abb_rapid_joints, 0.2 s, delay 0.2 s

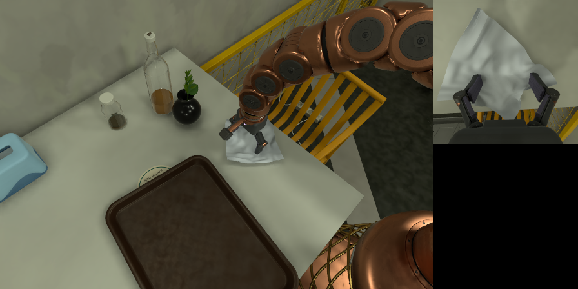R joints -22 14 18 22 -35 17 -67, 589 55 3, 0 0 -100, 100 -4 0, 90. Torso joints 505. Camera 349 450 718, 35 -38 -86, -70 -71 4
MoveAbsJ [-22.4,13.9,17.9,21.7,-34.6,16.8,-67.5], vmax, fine, tool0;
g_MoveTo 90.3;
Set_torso [505.1];

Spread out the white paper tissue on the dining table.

MoveAbsJ [-19.7,13.4,15.8,23.4,-33.5,15.6,-50.3], vmax, fine, tool0;
g_MoveTo 90.0;
